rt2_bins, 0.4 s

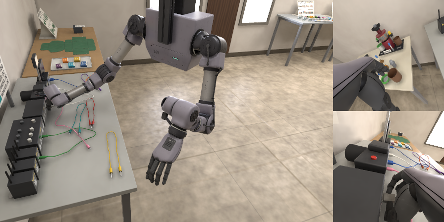R 428 -640 32, 26 -26 -93, -74 -68 -1, 4, tips 11 33 108, 22 58 109, 5 46 62, -12 44 55, -28 40 51. L 519 323 261, 0 0 -100, -100 0 0, 96, tips 15 12 123, 26 -106 124, 5 -106 125, -16 -106 122, -40 -102 103. Base. Camera 976 642 897, -68 -47 -57, -60 80 6

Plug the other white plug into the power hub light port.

0 130 127 129 128 128 128 255 128 128 128 128 128 128 128 128 128 128 128 128 128 128 128 128 128 128 128 128 128 0 128 128 128 128 128 128 128 128 128 128 128 128 128 128 128 128 128 128
